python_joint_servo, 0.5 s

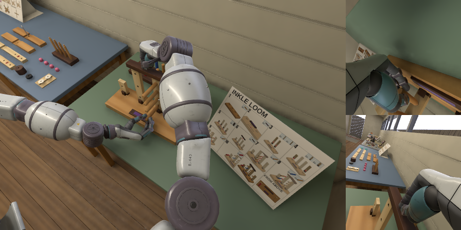R joints 132 -7 -77 51 116 -55 -21, 800 413 1084, -11 34 -94, 24 92 30, 0, tips 17 59 150, 26 67 156, 9 56 79. L joints 128 81 -114 134 -4 -37 -22, 710 331 866, 95 30 -4, -24 83 50, 6, tips 21 -46 152, 34 -71 154, 8 -74 153. Torso joints 282. Base. Camera 479 -179 1637, 36 46 -81, 77 -64 -3
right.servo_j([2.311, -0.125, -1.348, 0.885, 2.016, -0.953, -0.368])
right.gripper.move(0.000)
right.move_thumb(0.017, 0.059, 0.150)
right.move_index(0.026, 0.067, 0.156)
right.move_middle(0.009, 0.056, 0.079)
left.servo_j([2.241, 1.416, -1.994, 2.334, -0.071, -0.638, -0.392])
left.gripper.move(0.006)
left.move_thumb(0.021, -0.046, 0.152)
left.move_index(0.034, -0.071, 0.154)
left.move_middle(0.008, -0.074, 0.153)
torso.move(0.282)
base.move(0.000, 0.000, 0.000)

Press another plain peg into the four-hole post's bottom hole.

right.servo_j([2.293, -0.142, -1.357, 0.861, 2.011, -0.950, -0.389])
right.move_thumb(0.024, 0.078, 0.141)
right.move_index(0.030, 0.036, 0.142)
left.servo_j([2.238, 1.406, -1.990, 2.311, -0.068, -0.622, -0.388])
left.gripper.move(0.000)
left.move_thumb(0.021, -0.060, 0.148)
left.move_index(0.032, -0.063, 0.152)
left.move_middle(0.008, -0.066, 0.150)
